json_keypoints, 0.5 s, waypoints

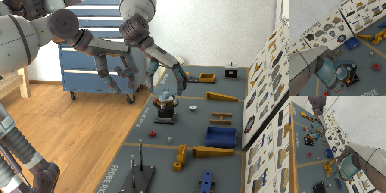R 618 -333 254, 32 -7 -95, 73 65 20, 10, tips 21 36 153, 24 79 155, 9 55 93. L 681 -2 120, -1 0 -100, -100 0 1, 87, tips 22 -4 153, 34 -112 155, 9 -111 154. Base. Camera 950 -1467 691, -21 90 -37, 98 22 -4
{"right": {"points": [580.3, -324.7, 367.5, 607.1, -343.3, 251.1, 629.4, -323.3, 257.0], "thumb": [21.3, 36.2, 153.2], "index": [23.6, 79.4, 154.7], "middle": [8.6, 54.6, 93.3]}, "left": {"points": [681.6, -2.0, 240.3, 627.0, -2.2, 120.7, 734.5, -2.7, 119.9], "thumb": [21.7, -3.8, 153.5], "index": [34.2, -112.0, 154.7], "middle": [8.9, -111.5, 154.1]}, "base": [0.0, 0.0, 0.000]}

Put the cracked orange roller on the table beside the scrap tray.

{"right": {"points": [586.6, -295.2, 358.9, 611.1, -312.0, 241.6, 631.5, -289.9, 246.7], "thumb": [21.5, 36.2, 153.5], "index": [23.6, 79.8, 154.8], "middle": [8.6, 54.6, 93.0]}, "left": {"points": [685.9, 26.8, 266.4, 639.1, 28.8, 146.7, 731.5, 24.2, 146.2], "thumb": [23.1, -30.0, 152.5], "index": [32.8, -97.9, 154.9], "middle": [8.9, -98.7, 152.6]}, "base": [0.1, 0.0, 0.000]}
